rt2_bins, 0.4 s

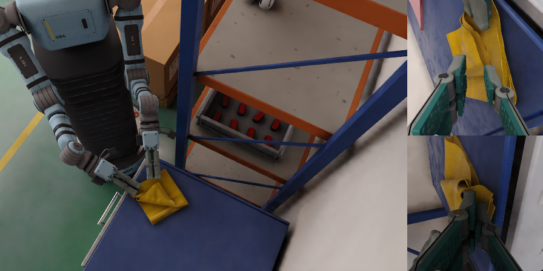R 653 57 1130, 61 67 -43, -29 -32 -90, 0. L 631 133 1161, 82 -18 -54, -53 11 -84, 20. Camera 1025 68 2367, -36 21 -91, 33 94 8

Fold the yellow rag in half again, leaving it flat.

0 128 128 128 128 128 128 255 133 125 119 125 114 122 219
